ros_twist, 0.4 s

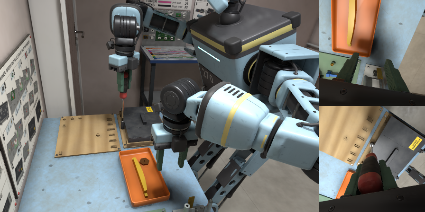R 465 -13 1040, 0 3 -100, -75 -66 -2, 29. L 393 317 958, 0 0 -100, -100 2 0, 51. Base. Camera 599 758 1399, -30 -82 -48, -95 29 9

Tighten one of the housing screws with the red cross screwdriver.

right_twist: {linear: {x: -0.001, y: -0.001, z: 0.010}, angular: {x: 0.00, y: -0.01, z: 0.40}}
right_gripper: {position: 0.000}
left_twist: {linear: {x: 0.000, y: 0.000, z: 0.000}, angular: {x: 0.00, y: 0.00, z: 0.00}}
left_gripper: {position: 0.051}
cmd_vel: {linear: {x: 0.000, y: 0.000}, angular: {z: 0.000}}
